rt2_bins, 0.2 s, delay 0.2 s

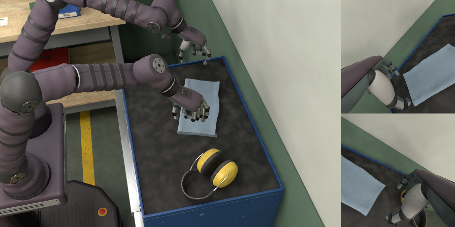R 645 -126 1091, 1 0 -100, 95 -32 1, 48, tips 15 -2 140, 15 86 141, 7 35 80, -9 32 70, -22 31 62. L 726 148 1092, 1 0 -100, -95 32 -1, 46, tips 15 1 140, 15 -85 141, 7 -35 80, -9 -32 70, -22 -32 63. Camera 465 -958 2062, 9 66 -74, 98 -19 -5

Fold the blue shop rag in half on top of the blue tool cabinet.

0 105 121 135 128 128 128 77 128 122 126 128 137 128 128 128 128 128 128 128 128 128 128 105 134 135 128 128 128 76 128 137 126 128 119 129 128 128 128 128 128 128 128 128 128
